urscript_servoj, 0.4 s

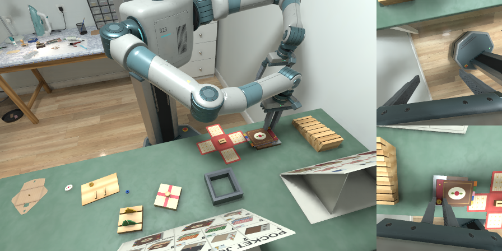R joints 75 -3 -85 72 -105 91 110, 606 132 45, -1 -1 -100, -58 -82 1, 21. L joints 106 62 -120 120 98 -83 21, 446 375 112, -22 6 -97, -54 -84 8, 128. Torso joints 702. Base. Camera 804 -549 707, -52 46 -72, 70 71 -4
servoj([1.3162, -0.0513, -1.4896, 1.2602, -1.8400, 1.5845, 1.9150]) # right
rq_move(213) # right
servoj([1.8579, 1.0857, -2.0906, 2.0891, 1.7061, -1.4507, 0.3594]) # left
rq_move(0) # left
set_torso([0.702])
set_base([0.000, 0.000, 0.0000])

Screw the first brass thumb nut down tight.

servoj([1.3604, -0.0530, -1.5611, 1.2581, -1.7829, 1.5328, 0.9599]) # right
set_base([0.000, 0.000, -0.0001])
